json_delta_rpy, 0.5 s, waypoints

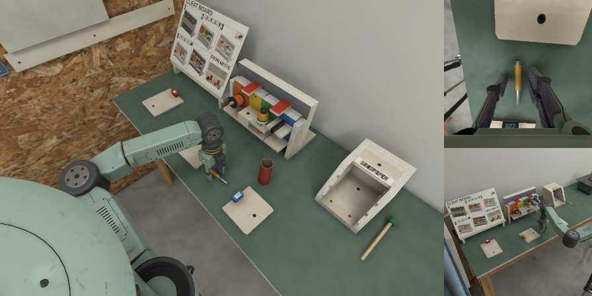R 608 208 20, 0 0 -100, 100 -8 0, 40. Base. Camera 263 -135 784, 46 40 -79, 63 -78 -3

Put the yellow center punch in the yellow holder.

{"arm": {"position": {"x": 0.1, "y": 0.1, "z": 0.1}, "grip": 0.00}, "base": {"forward": 0.0, "left": -0.2, "turn_left": 0.0}}
